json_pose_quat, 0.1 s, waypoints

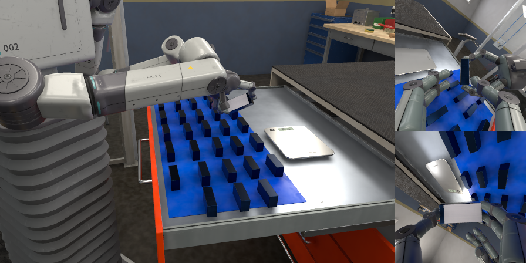R 510 348 199, 10 74 -66, -81 -32 -48, 69, tips 0 -42 145, 12 43 147, -12 43 147. L 437 386 225, 94 -14 -32, 3 -87 48, 38, tips 0 28 145, 12 -27 147, -12 -27 147. Camera 879 -396 514, -51 73 -45, 82 57 1
{"right": {"position": [0.510, 0.348, 0.199], "rotation": [0.383, -0.800, 0.437, 0.148], "gripper": 0.069, "thumb": [0.000, -0.042, 0.145], "index": [0.012, 0.043, 0.147], "middle": [-0.012, 0.043, 0.147]}, "left": {"position": [0.437, 0.386, 0.225], "rotation": [0.196, 0.799, 0.156, 0.547], "gripper": 0.038, "thumb": [0.000, 0.028, 0.145], "index": [0.012, -0.027, 0.147], "middle": [-0.012, -0.027, 0.147]}}

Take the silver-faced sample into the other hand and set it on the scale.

{"right": {"position": [0.512, 0.362, 0.199], "rotation": [0.387, -0.795, 0.443, 0.146], "gripper": 0.055, "thumb": [0.000, -0.011, 0.138], "index": [0.012, 0.018, 0.143], "middle": [-0.012, 0.017, 0.143]}, "left": {"position": [0.440, 0.387, 0.223], "rotation": [0.195, 0.799, 0.156, 0.546]}}
